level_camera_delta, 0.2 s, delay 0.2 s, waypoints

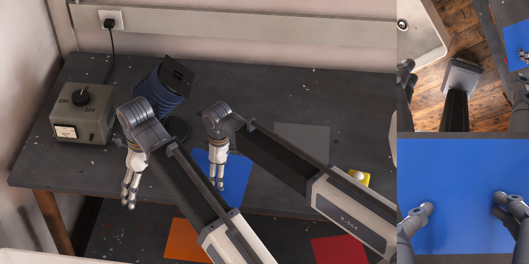R -14 1437 1181, 0 100 -1, -22 -1 -97, 84, tips 0 -51 145, 12 50 147, -12 50 147. L -194 1194 959, 0 100 0, 63 0 78, 126, tips 0 75 145, 12 -74 147, -12 -74 147. Camera 1453, -4 73 69, 100 6 0

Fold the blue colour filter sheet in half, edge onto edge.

R510500480500500500501t500500500i500501500m500498500 L500500500500501500500
